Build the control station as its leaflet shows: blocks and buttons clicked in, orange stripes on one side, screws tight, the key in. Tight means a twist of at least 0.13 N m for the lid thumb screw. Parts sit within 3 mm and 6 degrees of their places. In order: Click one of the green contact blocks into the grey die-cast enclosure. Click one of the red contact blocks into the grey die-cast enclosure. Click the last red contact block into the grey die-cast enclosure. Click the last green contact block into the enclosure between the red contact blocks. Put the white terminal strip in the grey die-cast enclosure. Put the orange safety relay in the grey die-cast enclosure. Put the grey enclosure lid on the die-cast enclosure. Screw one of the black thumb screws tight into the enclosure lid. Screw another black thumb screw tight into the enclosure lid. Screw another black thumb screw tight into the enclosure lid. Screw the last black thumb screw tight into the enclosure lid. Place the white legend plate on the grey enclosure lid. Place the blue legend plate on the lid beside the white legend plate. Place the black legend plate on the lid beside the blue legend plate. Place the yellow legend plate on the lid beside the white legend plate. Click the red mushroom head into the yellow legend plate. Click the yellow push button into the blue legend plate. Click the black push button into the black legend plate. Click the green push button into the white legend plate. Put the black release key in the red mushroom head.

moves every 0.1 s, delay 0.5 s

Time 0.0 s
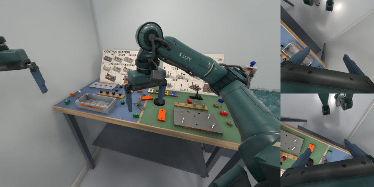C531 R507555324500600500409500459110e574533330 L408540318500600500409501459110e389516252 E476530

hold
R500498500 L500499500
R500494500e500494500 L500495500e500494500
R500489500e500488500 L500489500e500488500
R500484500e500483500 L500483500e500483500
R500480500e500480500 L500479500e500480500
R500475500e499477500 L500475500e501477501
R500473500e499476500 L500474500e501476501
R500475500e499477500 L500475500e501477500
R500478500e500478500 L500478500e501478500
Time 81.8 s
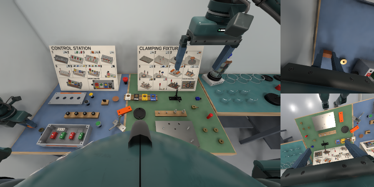C550 R546548318500600500400500499110e609527296 L351637307499600500600501497027e368542245 E500550

L556487492
L561495493
L563498494
L562499496
L556500497
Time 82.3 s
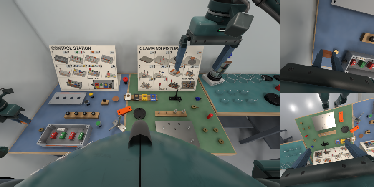C550 R546548318500600500400500499110e609527296 L358621306499600501600501497027e367535238 E500550

L551503497
L547504497
L541503497
L536503498
L529507498
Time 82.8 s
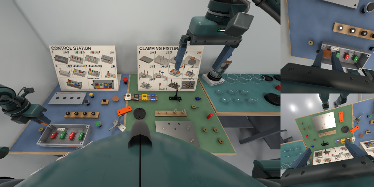C550 R546548318500600500400500499110e609527296 L387617303499600501600501497027e367534237 E500550

L520511498
L512512498500499499500
L505511500e502502507
L501508500500500500500
hold
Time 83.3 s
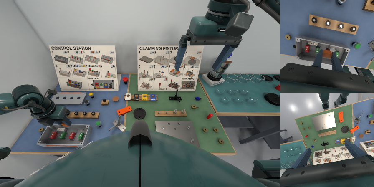C550 R546548318500600500400500499110e609527296 L414618301499600501600501497027e368542246 E500550

hold
hold
hold
hold
hold
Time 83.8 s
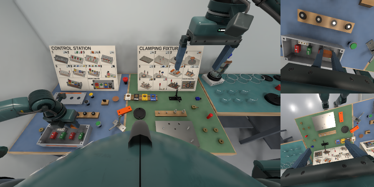C550 R546548318500600500400500499110e609527296 L420624301500600501600500498027e369545250 E500550

L500507501
L500514501
L499518500
L499519501
L500517500
L501513500
L501508500
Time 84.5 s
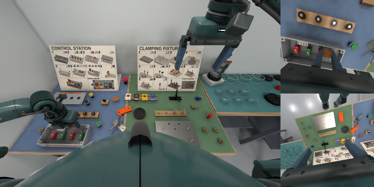C550 R546548318500600500400500499110e609527296 L420626301500600500600500498027e369545251 E500550

L501505501
L500504501
L500505500
L500506500
L500505500
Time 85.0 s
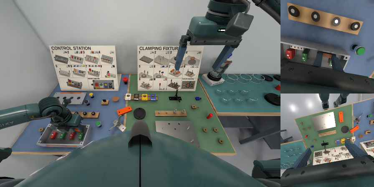C550 R546548318500600500400500499110e609527296 L420634301500600500600500498027e370549253 E500550

L500505500
hold
L500503500
L500502500
hold
hold
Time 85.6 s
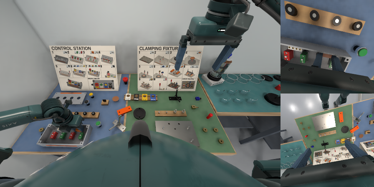C550 R546549318500600500400500499110e609527296 L420636302499600501600501498027e371550254 E500550

L500500500
hold
hold
hold
L500500500500500500519
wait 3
L500497500
L500491501
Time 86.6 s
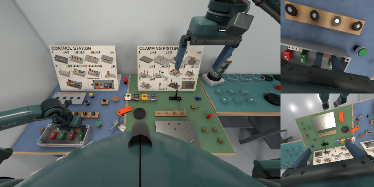C550 R546548318500600500400500499110e609527296 L420636301499600501600501498029e371550253 E500550

L500483502
L499474501499502500500
L499474500499503500500
L499485500500502500500
hold
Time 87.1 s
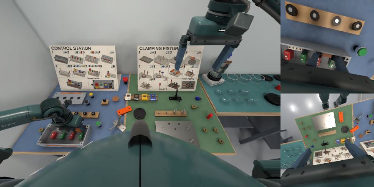C550 R546548318500600500400500499110e609527296 L420635301499600501600501498046e371550253 E500550

hold
hold
hold
L489491516500511500540
L477484532500522500540
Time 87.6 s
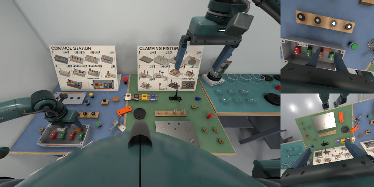C550 R546548318500600500400500499110e609527296 L419625302499600500600501495046e369546251 E500550

L468487543500531500540
L464495548500536500540
L463500550500540500540
L465502548500541500500
L467501547501541501500
L468501546501540501500
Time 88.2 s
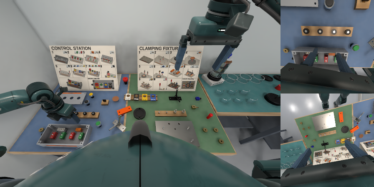C550 R546548318500600500400500499110e609527296 L413621310500600500597500474066e370545252 E500550

L469502543501536501500
L471503538501530501500
L474504534501525501500
L479506529500520501500
L486511521500515501500
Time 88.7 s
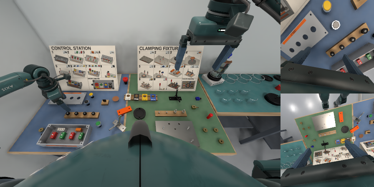C550 R546548318500600500400500499110e609527296 L394621336500600500554500416110e374550264 E500550

L492516512501511501500
L496517505501507501500
L498514501
L499509500
hold
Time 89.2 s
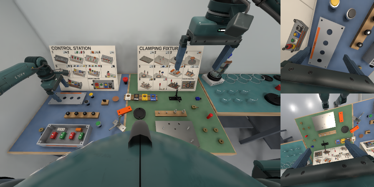C550 R546548318500600500400500499110e609527296 L380623355501600500508500400110e384554280 E500550

hold
hold
hold
hold
hold
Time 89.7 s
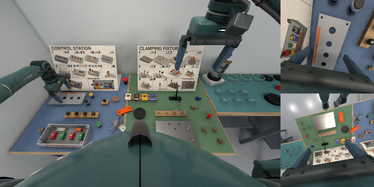C550 R546548318500600500400500499110e609527296 L379630357500600500500500400110e388557285 E500550

L499505500
L499511499
L499516499500501500500
L499517499
L500515500
L500510501
L499505501
hold
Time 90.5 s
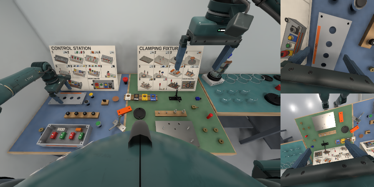C550 R546548318500600500400500499110e609527296 L378632357500600501500501400110e389558285 E500550

hold
hold
L500500500500500500460
L500500500500500500460
L500500500500500500460
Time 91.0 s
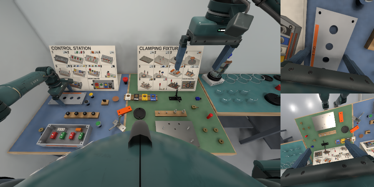C550 R546548318500600500400500499110e609527296 L378639357500600501499501400110e391561286 E500550

L500500500500500500490
L500500500500500500490
L500500500500500500490
hold
hold
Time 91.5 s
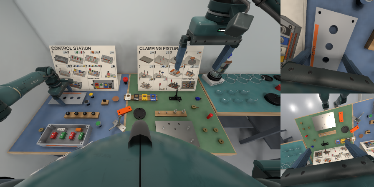C550 R546548318500600500400500499110e609527296 L378639357500600501499501400100e392561286 E500550

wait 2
L500491499
L500481499500498500500
L501471499500489500500
L503466496500479500500
L506467487500469500500
L509471478500462499500e476482473
L513480471500459499500
L516488468500458499500
L517495468500458500500
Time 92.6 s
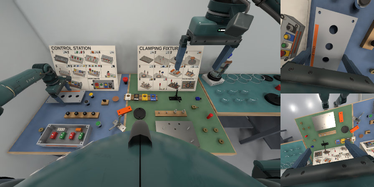C550 R546548318500600500400500499110e609527296 L378632356500600501506501400100e388558284 E500550

L515498469499458499500
L514499471499458499500
L514499471500458499500
L514500472500458500500
L513499472500458500500
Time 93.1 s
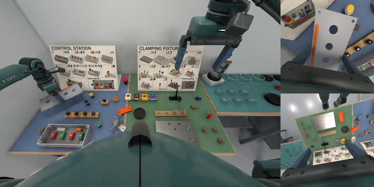C550 R546548318500600500400500499110e609527296 L384619344499600501568501427100e377550271 E500550

L513499472500459500500
L513498472500458499500
L513499471499458499500
L513499470499459500500
L513499469500459500500
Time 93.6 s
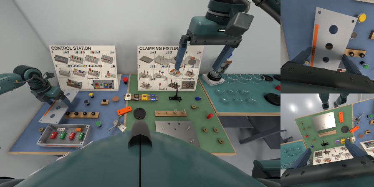C550 R546548318500600500400500499110e609527296 L391619330499600501599501489100e371547258 E500550

L513500468500459500500
L514501467500461499500
L515503468499465499500
L513506473499471500500
L510510480500478500500
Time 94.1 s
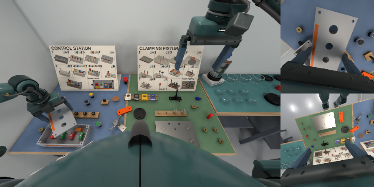C550 R546548318500600500400500499110e609527296 L399619313499600500573501569100e369542248 E500550

L506512488500488500500
L502511495500495500500
L500507499
hold
hold
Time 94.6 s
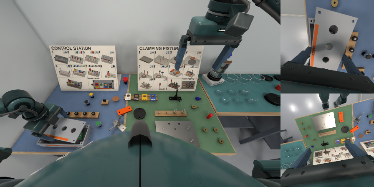C550 R546548318500600500400500499110e609527296 L407620297500600500514500599100e367537239 E500550

hold
hold
hold
hold
L499499500498500501500
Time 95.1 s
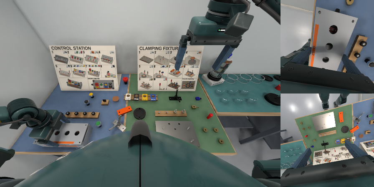C550 R546548318500600500400500499110e609527296 L408625293500600500502500600100e367537239 E500550

L499499500497500502500
L500500501497500502500
L500500501498500502500
L500500500
L500501500
L501502501499500500500
L503501503
L504499504
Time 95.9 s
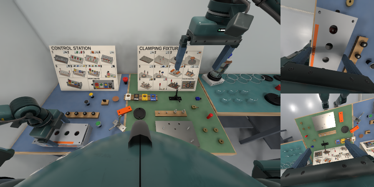C550 R546548318500600500400500499110e609527296 L408625293498600496502504600100e368539241 E500550

L504499503
L503500503
L502501503502500499500
L502502503503499498500
L501504502504499498500
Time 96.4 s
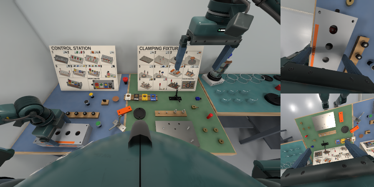C550 R546548318500600500400500499110e609527296 L408626294497600494502506600100e368540243 E500550

L501504502504499498500
L500503502503500498500
L500502501
hold
L500501501
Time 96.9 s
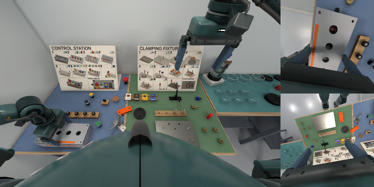C550 R546548318500600500400500499110e609527296 L409627294497600495502505600100e368540243 E500550

hold
hold
L500499500500500500500
hold
hold
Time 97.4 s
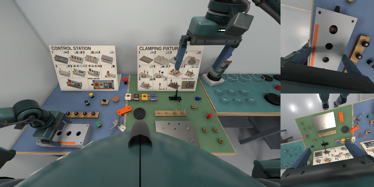C550 R546548318500600500400500499110e609527296 L408628294500600499502501600100e368539241 E500550

hold
L500500500500500500514
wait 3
L500498500
L500492500
L500486503
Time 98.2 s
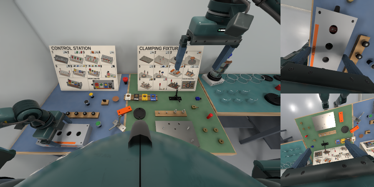C550 R546548318500600500400500499110e609527296 L408628294500600500502500600108e368539241 E500550

L499482511
L499483515
L499491509500499499500
hold
L500500500500500500500
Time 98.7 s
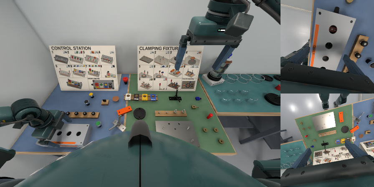C550 R546548318500600500400500499110e609527296 L408626294500600499502501600110e368538241 E500550

hold
hold
L499498518500500500460
L499496535500499500460
L501495542500499500460
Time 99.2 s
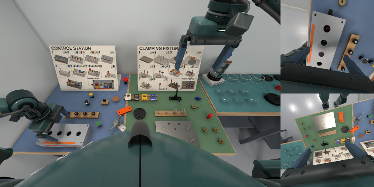C550 R546548318500600500400500499110e609527296 L408621298500600499501501600110e368538241 E500550

L501497540500499500460
L501500536500499500460
L500504531501500500460
L500509522501500501465
L499514512
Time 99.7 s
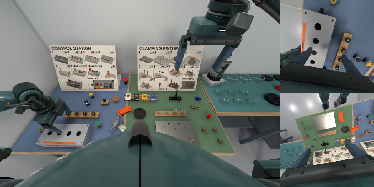C550 R546548318500600500400500499110e609527296 L408620308500600499501501600091e368542246 E500550

L500514505
L501512502
hold
L501502500
hold
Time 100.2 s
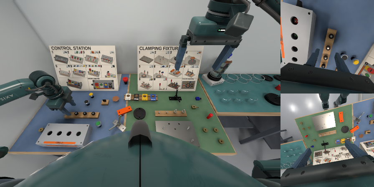C550 R546548318500600500400500499110e609527296 L408622324500600499500501600046e372551259 E500550

hold
hold
hold
hold
L500506499
L500512498
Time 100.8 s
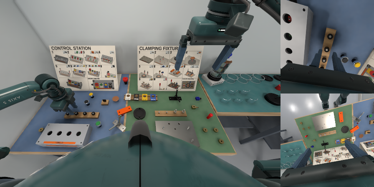C550 R546548318500600500400500499110e609527296 L408626325500600500500500600034e373553261 E500550

L500516499
L500516501
L499514501
L500510500
L500505500
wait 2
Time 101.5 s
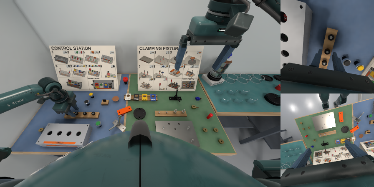C550 R546548318500600500400500499110e609527296 L408630325500600500500500600034e374554261 E500550

L500500500500500499466
hold
hold
hold
hold
hold
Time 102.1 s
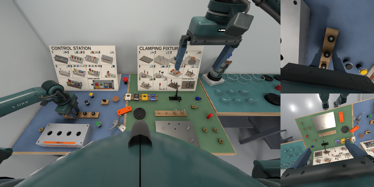C550 R546548318500600500400500499110e609527296 L408635325500600500500500600034e375556262 E500550

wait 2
L499492500
L499483501500499500500
L498474500500494500500
L496468496500487500500
L486466488500479500500
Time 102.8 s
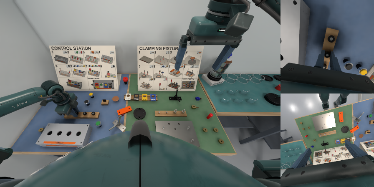C550 R546548318500600500400500499110e609527296 L408635325501600500500500600018e375556262 E500550

L476469478499473500500
L467481473499470500500
L462493472499470500500
L465500474500474500500
L470503477500478500500
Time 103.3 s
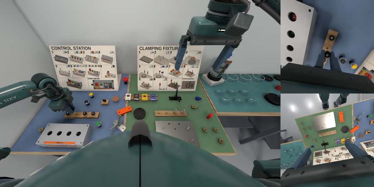C550 R546548318500600500400500499110e609527296 L407622324501600500486500599018e373552259 E500550

L477507481500483500500
L484510486499488500500
L492512492499494500500
L498511498500498500500
L500507500
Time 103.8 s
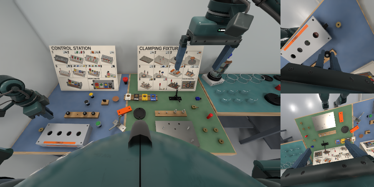C550 R546548318500600500400500499110e609527296 L389616310500600500439500579018e368539243 E500550

hold
hold
hold
hold
hold
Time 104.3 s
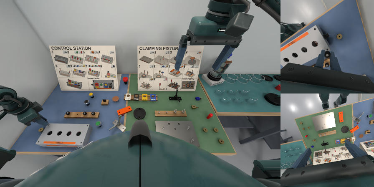C550 R546548318500600500400500499110e609527296 L383621305501600500427501569018e367535238 E500550

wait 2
L500501501
L500502501
L500503500
L500505500
L500505500
L499505500
L500506501
L500505500
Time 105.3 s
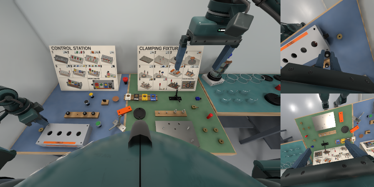C550 R546548318500600500400500499110e609527296 L383622305501600500428501569018e367535238 E500550

L500500500
hold
hold
hold
hold
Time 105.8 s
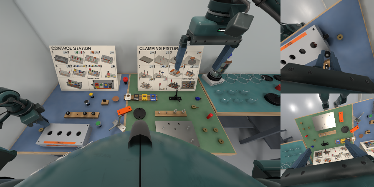C550 R546548318500600500400500499110e609527296 L383624305500600499427501569018e367536239 E500550

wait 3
L500502501
L500504501
L501506501
L501508501
L500509501501500500500
hold
L500501501500500500500
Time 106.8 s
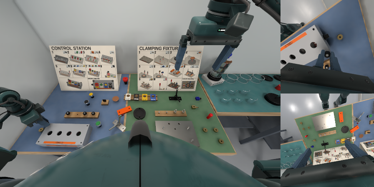C550 R546548318500600500400500499110e609527296 L383624305501600499427501569018e367536239 E500550

hold
hold
hold
hold
hold
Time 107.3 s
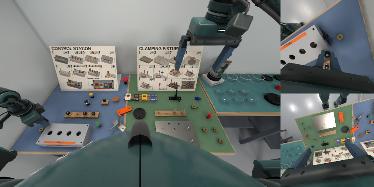C550 R546549318500600500400500499110e609527296 L383624306500600500427500569018e367536240 E500550

L501502501
hold
L501503501
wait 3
L501504501
hold
L502503500
L501503500
L500503500
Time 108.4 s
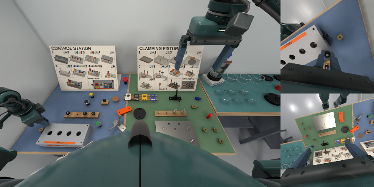C550 R546548318500600500400500499110e609527296 L383624305500600500427500569018e367536239 E500550

L499504500
L499503501
hold
L500504502
L499504502
L500503503
hold
L501503502
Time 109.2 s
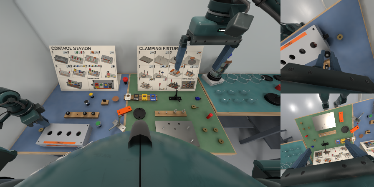C550 R546548318500600500400500499110e609527296 L383624305500600500427500569018e367536239 E500550

L502503503
L502503502
L502503501
L503503501
L503503500
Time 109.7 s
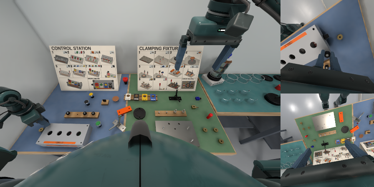C550 R546548318500600500400500499110e609527296 L383624306500600499427501569018e367537240 E500550

hold
L502504499
L502504498
L501503498
hold
